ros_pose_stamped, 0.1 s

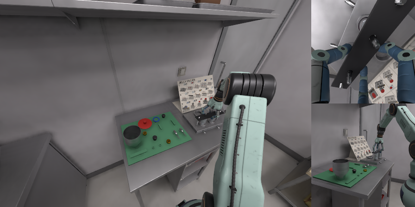R 356 -475 124, 11 -1 -99, 98 -17 11, 56, tips 0 -33 147, 32 20 147, -32 20 148. Base. Camera 48 167 665, 70 -39 -60, -49 -87 0
pose: {position: {x: 0.3560, y: -0.4745, z: 0.1242}, orientation: {x: 0.763, y: 0.644, z: 0.037, w: 0.040}}
gripper: {position: 0.0560}
thumb: {thumb_x: 0.0000, thumb_y: -0.0327, thumb_z: 0.1474}
index: {index_x: 0.0320, index_y: 0.0200, index_z: 0.1474}
middle: {middle_x: -0.0318, middle_y: 0.0202, middle_z: 0.1475}
base: {forward: 0.0000, left: 0.0000, turn_left: 0.000}

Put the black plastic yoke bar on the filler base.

pose: {position: {x: 0.3558, y: -0.4737, z: 0.1239}, orientation: {x: 0.763, y: 0.644, z: 0.037, w: 0.040}}
gripper: {position: 0.0415}
thumb: {thumb_x: 0.0000, thumb_y: -0.0135, thumb_z: 0.1409}
index: {index_x: 0.0255, index_y: 0.0063, index_z: 0.1444}
middle: {middle_x: -0.0252, middle_y: 0.0062, middle_z: 0.1445}
base: {forward: -0.0001, left: -0.0002, turn_left: 0.000}
